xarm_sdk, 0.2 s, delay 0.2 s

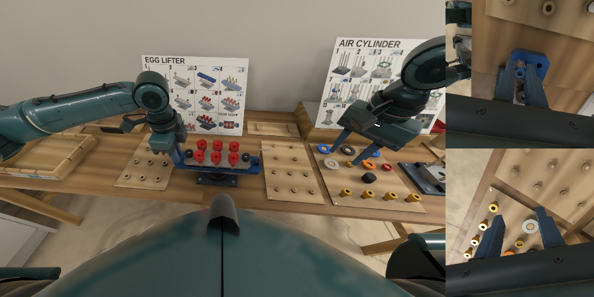R 344 -311 164, 0 0 -100, 77 64 0, 43. L 390 139 98, 1 0 -100, 100 -9 1, 13. Base. Head 0 49. Camera 107 0 454, 66 0 -75, 0 -100 0
right.set_servo_cartesian([344.2, -311.3, 163.9, -180.0, -0.2, 129.9])
right.set_gripper_position(333)
left.set_servo_cartesian([389.6, 139.0, 98.1, 179.5, -0.1, 84.7])
left.set_gripper_position(103)
base.move(0.0, 0.0, 0.0)
head.move(-0.1, 48.7)

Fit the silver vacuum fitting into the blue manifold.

right.set_servo_cartesian([344.4, -311.5, 164.1, -180.0, -0.2, 129.9])
left.set_servo_cartesian([389.6, 139.0, 88.8, 179.5, -0.1, 84.8])
left.set_gripper_position(54)
